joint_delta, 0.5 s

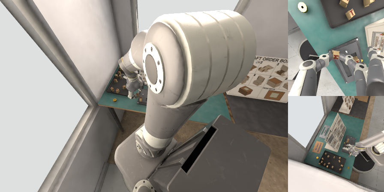R joints 2 -8 -20 138 -27 53 52, 353 -157 92, 3 -13 -99, 18 -98 13, 15, tips 0 -20 176, 30 101 174, 0 18 178, -30 94 176. Torso joints 619. Base. Head -42 54. Camera -6 107 679, 43 -40 -81, -68 -74 0

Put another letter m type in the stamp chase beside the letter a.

R574529535477477582999486t500510496i500499500m500486494r500500500 B500500500
